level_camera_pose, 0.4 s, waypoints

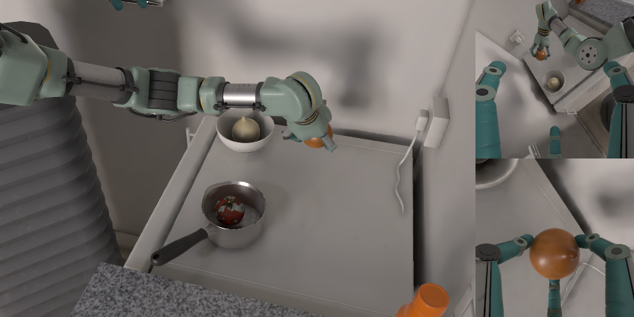R 182 687 834, 32 80 51, 94 -35 -3, 64, tips 0 -42 146, 34 20 146, -34 19 146. L -199 387 946, 66 65 -38, -50 -1 -87, 142, tips 0 82 147, 71 -41 147, -71 -41 147. Camera 739, 0 68 74, 100 1 0
R545672459532580551594465497064t500500500i500500500m500500500 L450597486566565462450499413142t500500500i500500500m500500500

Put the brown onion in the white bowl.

R520666469510582557582460542050t500510498i486493496m515492496 L450597486566565462450500413142
